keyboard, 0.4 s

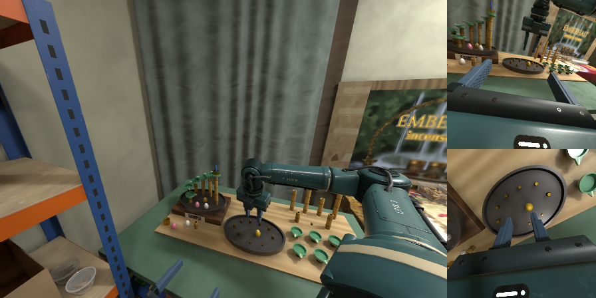R 114 415 461, 10 98 14, 81 0 -59, 36. L -70 419 251, 54 -7 84, 84 0 -54, 110. Base. Head -38 18. Camera 531, 0 31 95, 100 0 0

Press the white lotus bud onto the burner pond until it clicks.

R> a69 r5 w14 k2 q15 j1
